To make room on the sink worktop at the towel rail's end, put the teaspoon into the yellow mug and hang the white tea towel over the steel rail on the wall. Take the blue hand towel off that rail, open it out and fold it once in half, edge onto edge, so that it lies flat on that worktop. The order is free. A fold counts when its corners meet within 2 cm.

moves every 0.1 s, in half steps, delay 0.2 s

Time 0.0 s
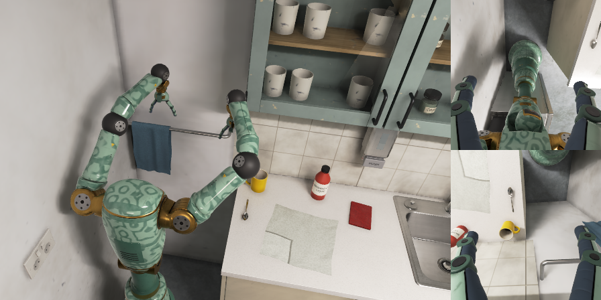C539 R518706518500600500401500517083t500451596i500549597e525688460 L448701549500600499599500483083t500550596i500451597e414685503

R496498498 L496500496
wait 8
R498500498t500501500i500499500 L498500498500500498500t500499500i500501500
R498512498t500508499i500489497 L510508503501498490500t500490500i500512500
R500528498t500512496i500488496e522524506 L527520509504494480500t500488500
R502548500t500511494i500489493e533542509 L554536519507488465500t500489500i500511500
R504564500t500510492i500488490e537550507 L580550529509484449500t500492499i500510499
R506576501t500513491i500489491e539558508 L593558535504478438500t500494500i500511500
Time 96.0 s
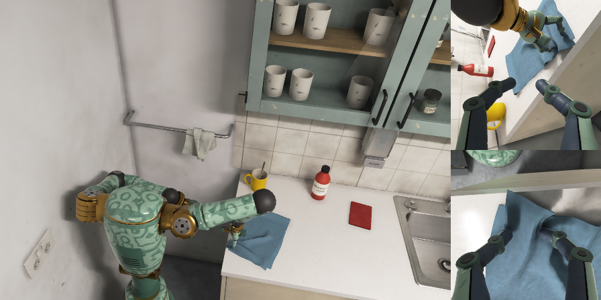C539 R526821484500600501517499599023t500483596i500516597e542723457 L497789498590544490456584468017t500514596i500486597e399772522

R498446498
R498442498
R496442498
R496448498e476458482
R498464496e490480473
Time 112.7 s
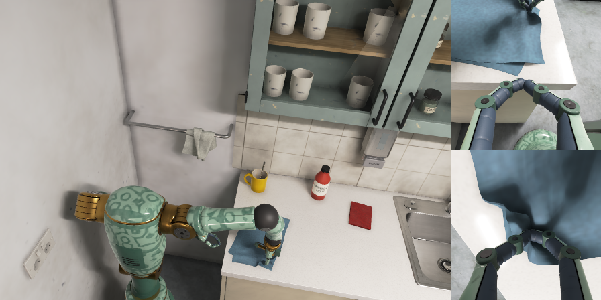C539 R560823463500600500538500593000t500499594i500505595e542724439 L509811476583553483480500402000t500503594i500495597e415789507

Rt500484502i500513501
Rt500492501i500508501
Rt500499500i500503500
R496496498i500499500
R496486498t500507498i500490497
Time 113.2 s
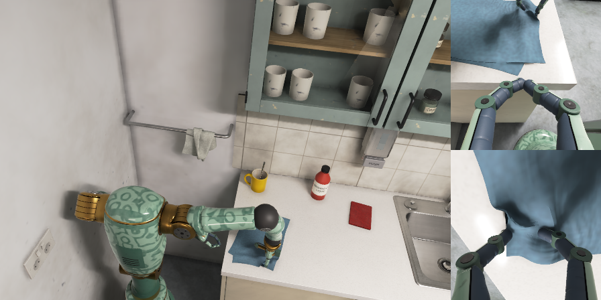C539 R560823463500600500538500593025t500481597i500517596e542724439 L509811476583553483480500402000t500503594i500495597e415789507

R498474498t500512496i500483494
R498454498t500511496i500483494
R496436502t500495501i500507502
R492430517t500491503
R489436537
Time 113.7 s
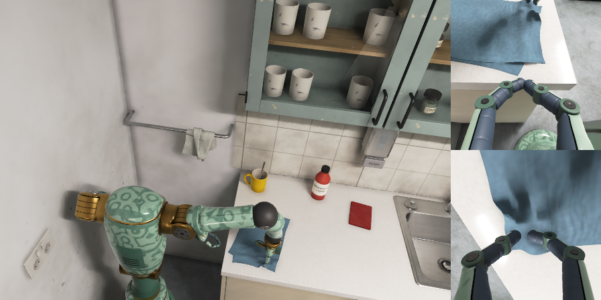C539 R560813463500600500538500593000t500492593i500503592e539716437 L509811476583553483480500402000t500503594i500495597e415789507

R479460570e497486528
R471486600
R468500612
R470502612
R470502612e519552558
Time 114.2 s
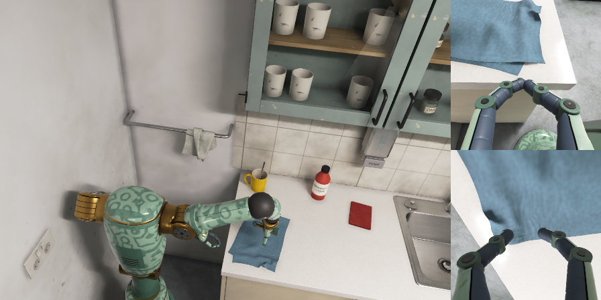C539 R555805481500600500537500593022t500483596i500516596e539715444 L509811476583553483480500402000t500503594i500495597e415789507

R470502612e509542573
R472508606e498532586
R477514596e487524593
R480520585
R483524573
